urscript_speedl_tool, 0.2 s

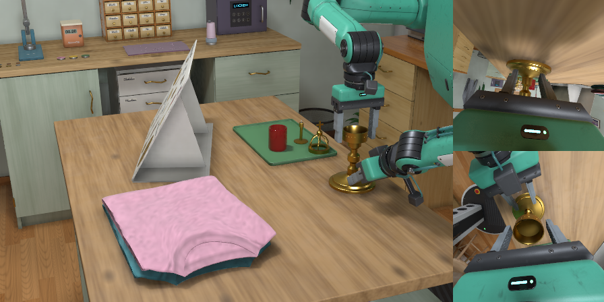R 292 517 1343, 0 100 0, -97 0 -25, 74. L 307 613 1312, -34 61 72, -91 0 -42, 45. Camera 646, -1 38 92, 100 2 0

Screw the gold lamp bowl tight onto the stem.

speedl(in_tool([0.000, 0.000, 0.000, 0.00, 0.00, 0.00]), a=5) # right
rq_move(83) # right
speedl(in_tool([0.000, 0.000, 0.000, 0.00, 0.00, 0.00]), a=5) # left
rq_move(151) # left
